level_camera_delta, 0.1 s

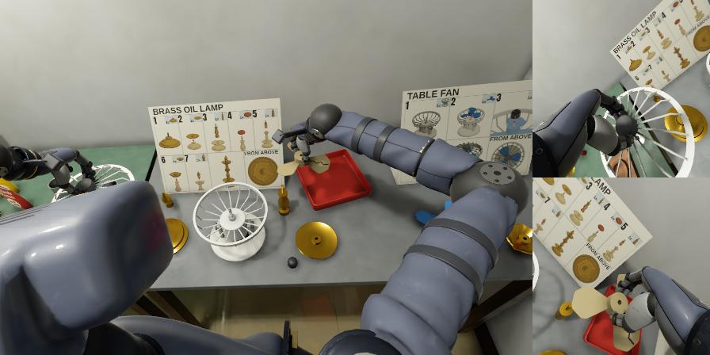R 47 614 598, 0 100 0, -29 0 96, 33, tips 15 22 124, 24 70 125, 7 71 125, -10 43 56, -22 42 50. L -492 532 464, 0 100 0, -8 0 -100, 32, tips 16 -21 124, 24 -68 125, 7 -67 125, -10 -43 56, -22 -42 51. Camera 820, -6 76 65, 100 8 0

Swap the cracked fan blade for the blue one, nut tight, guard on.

R540509527500509500485t501515496i499494498m499492498r500500500l500500500 L500500500500500500485t504464488i497520493m499516494r500500501l500500500
